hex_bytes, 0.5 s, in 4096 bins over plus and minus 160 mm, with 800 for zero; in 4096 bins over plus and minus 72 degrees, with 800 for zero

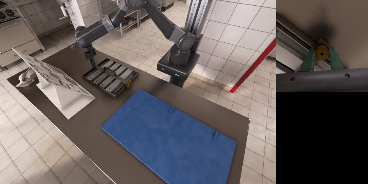R -346 582 751, 0 100 0, -19 0 98, 28. Base. Camera 1510, -2 78 63, 100 2 0

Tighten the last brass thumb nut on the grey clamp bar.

7FC7FB8027FF7FCE88FF6800800800
